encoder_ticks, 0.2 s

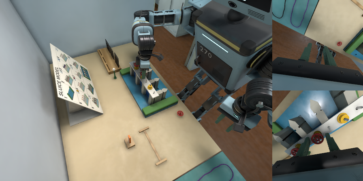R joints 108 33 -79 105 -95 98 95, 482 -129 155, 1 0 -100, 41 91 0, 48. L joints 119 73 -76 129 102 -103 -108, 366 327 233, -1 0 -100, 26 -97 0, 36. Torso joints 420. Base. Camera 789 382 757, -28 -54 -79, -90 44 1
3278,2419,1148,3240,972,3167,3133,48,3398,2884,1185,3520,3213,878,823,36,420,0,0,2048

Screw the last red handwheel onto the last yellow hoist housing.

3289,2419,1156,3240,984,3178,3134,48,3397,2880,1186,3523,3213,879,875,36,420,0,0,2048
